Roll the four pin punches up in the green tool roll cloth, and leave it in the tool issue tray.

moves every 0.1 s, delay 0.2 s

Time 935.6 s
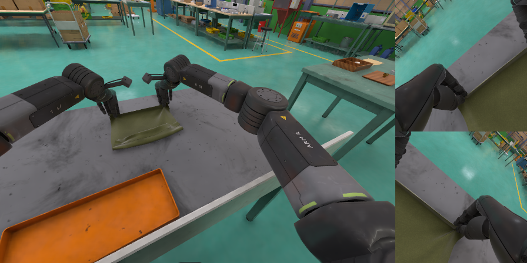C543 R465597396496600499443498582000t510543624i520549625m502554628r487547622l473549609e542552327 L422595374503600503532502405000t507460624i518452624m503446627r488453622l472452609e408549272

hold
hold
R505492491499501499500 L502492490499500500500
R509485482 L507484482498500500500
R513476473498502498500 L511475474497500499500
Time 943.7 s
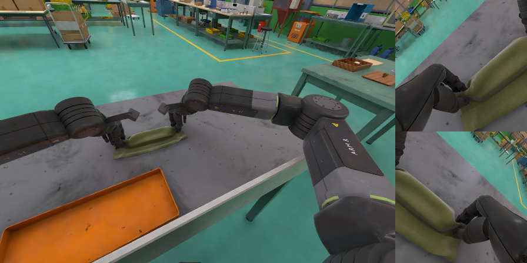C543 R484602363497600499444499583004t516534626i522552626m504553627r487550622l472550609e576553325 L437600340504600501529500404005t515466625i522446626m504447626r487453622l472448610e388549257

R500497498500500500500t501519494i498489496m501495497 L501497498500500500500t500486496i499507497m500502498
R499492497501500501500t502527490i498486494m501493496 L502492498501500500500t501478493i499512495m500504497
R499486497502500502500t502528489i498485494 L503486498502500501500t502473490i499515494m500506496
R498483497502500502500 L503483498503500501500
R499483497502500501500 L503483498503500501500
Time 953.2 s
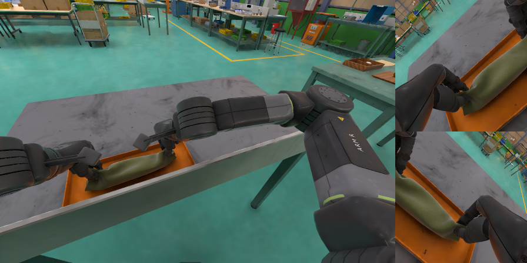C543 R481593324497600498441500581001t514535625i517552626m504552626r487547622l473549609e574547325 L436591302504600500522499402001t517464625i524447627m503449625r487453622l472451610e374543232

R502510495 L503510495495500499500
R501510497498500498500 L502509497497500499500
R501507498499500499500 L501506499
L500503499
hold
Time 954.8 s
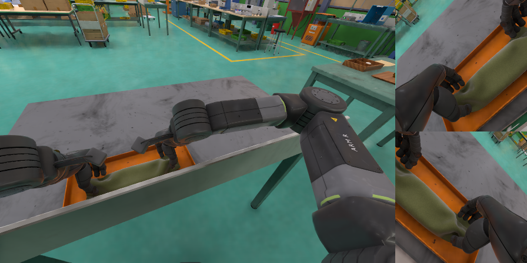C543 R482597322503600491441509580046t515516624i521577625m504578625r487574622l472577610e572549326 L437595300506599492522490403046t515484624i521423625m504423625r487426622l472423610e374544234

R503482501 L498483500r500499500
R503480501 L498482500
R503483501 L498484499
R502488501 L499490499
R501495500
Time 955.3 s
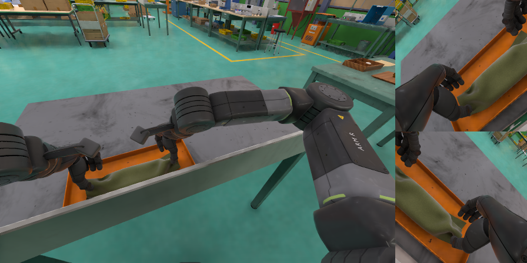C543 R483590322503600491441509580046t515516624i521577625m504577625r488578622l472580609e573545325 L436588300506599492522490403047t515484624i521422625m504422625r488422621l473420609e374541233

hold
hold
hold
R502487501501500501500 L498485499
R503473503501501501500e503484497 L496471499502499501500
R505458506503502502500 L492457498503498501500
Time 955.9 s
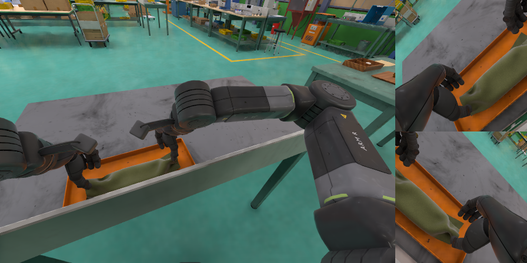C543 R483589323503600491441509580046t515516624i521577625m504577625r488578622l472580609e574544325 L436587300506599491522490403047t515484624i521422625m504422625r488422621l473420609e374541232

R508452507504503502500 L489452496504497501500
R515448510505505503500 L482449494505496501500
R520449511505506503500 L478451493506494502500
R521457511505505503500 L478458493506494502500e498486480
R517466509504504503500 L483467493505495502500
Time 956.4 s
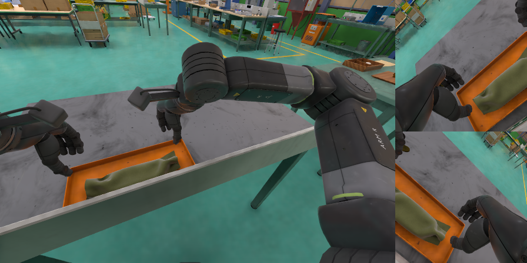C543 R487568327498600497445502584046t515516624i521577625m504577625r488578622l472580609e579534322 L430567299505600498526497404047t515484625i521422625m504422625r488422621l473420609e373533225

R510481505 L491481495
R504492502
R501498500
hold
hold
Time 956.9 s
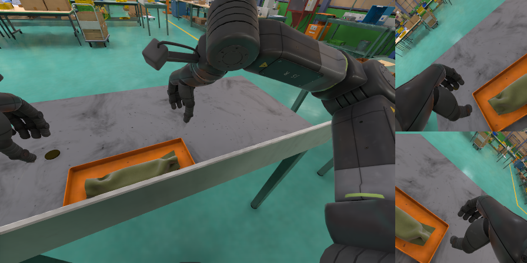C543 R492557330495600501449497586046t515516624i521577625m504577625r488578622l472580609e582532320 L424556297503600504532503405047t515484625i521422625m504422625r488422621l473420609e373530221

hold
hold
hold
hold
hold
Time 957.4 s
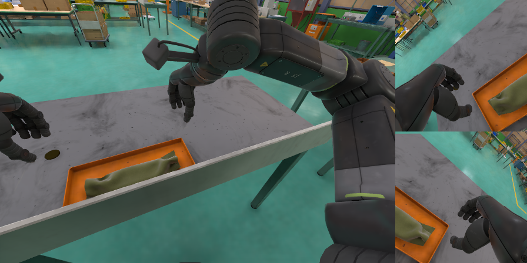C543 R493557330495600501449497586046t515516624i521577625m504577625r488578622l472580609e582532320 L424556297503600504532502405047t515484625i521422625m504422625r488422621l473420609e373530221

L500499499
hold
hold
hold
hold
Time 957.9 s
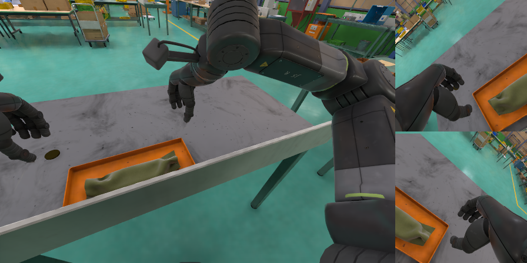C543 R493557330495600501449497586046t515516624i521577625m504577625r488578622l472580609e582532320 L424556297503600504532502405047t515484625i521422625m504422625r488422621l473420609e373530221

done
